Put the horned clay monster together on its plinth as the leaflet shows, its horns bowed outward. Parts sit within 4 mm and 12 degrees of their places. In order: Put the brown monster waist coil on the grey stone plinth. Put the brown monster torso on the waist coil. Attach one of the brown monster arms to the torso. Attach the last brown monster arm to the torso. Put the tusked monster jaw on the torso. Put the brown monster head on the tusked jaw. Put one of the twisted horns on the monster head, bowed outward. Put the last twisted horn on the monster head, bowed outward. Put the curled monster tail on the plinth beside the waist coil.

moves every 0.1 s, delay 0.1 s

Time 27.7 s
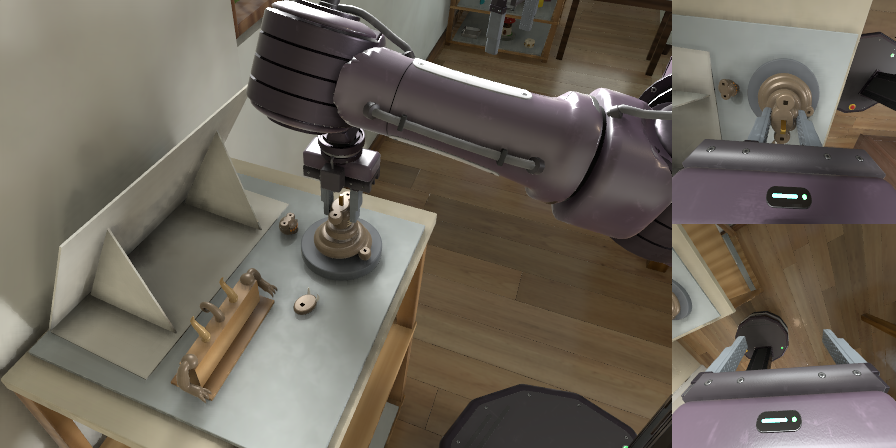C544 R576613484500600500567500574110e647516470 L501657419500600500592500460036e495554353

L501500499500500500514
L501500499500500500511
hold
hold
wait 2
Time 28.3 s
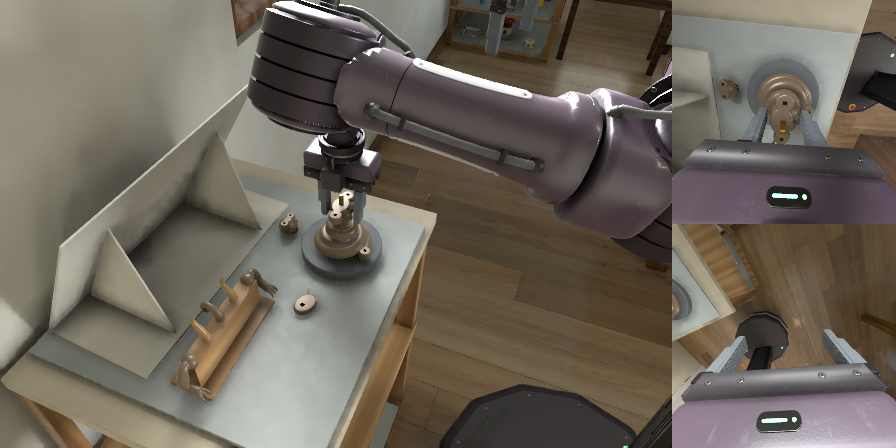C544 R576613484500600500567500574110e647517470 L501657419500600500592500460047e495554353

L500494499e501495501
L500486499e502491500
L496479494e501488493
L488476484
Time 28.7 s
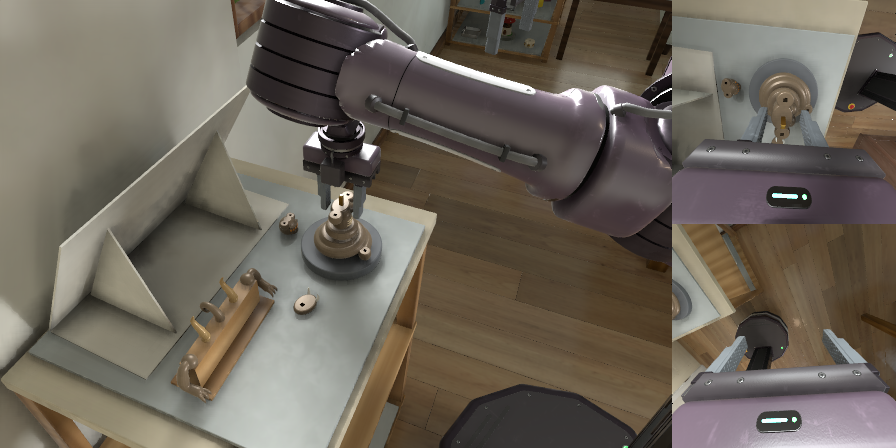C544 R576613484500600500567500574110e647516470 L501654419500600500592500460047e495552352

L480481472
L473491462
L469498458500500500488
L467501458e499501465
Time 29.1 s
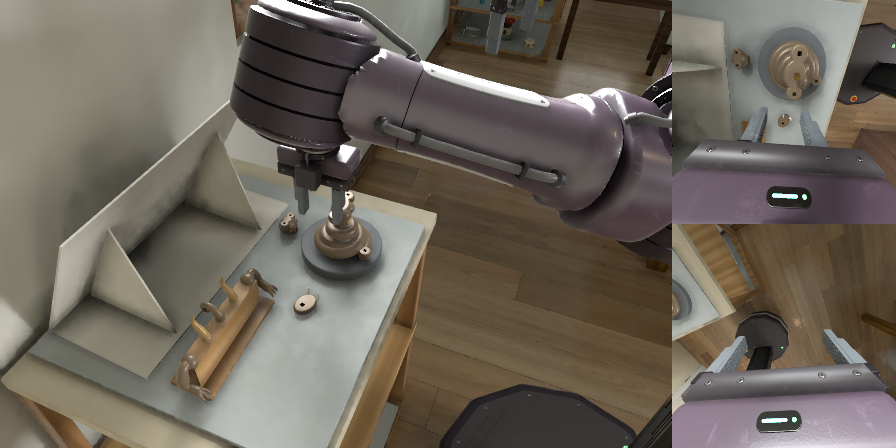C544 R576613484500600500567500574110e647516470 L490647406500600500592500460047e494548340

L467501458e501501468
L467500458e501508467
L468500458e501513468
L468501458e503510472
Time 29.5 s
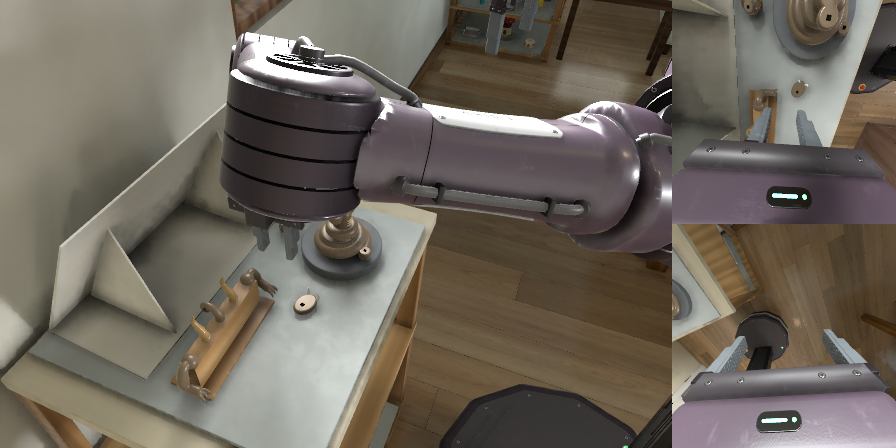C544 R576613484500600500567500574110e647516470 L475648388500600500592500460035e494550323

L468501458e504506478
L469500458e505504480
L469501459e504506484
L469503460e503511486
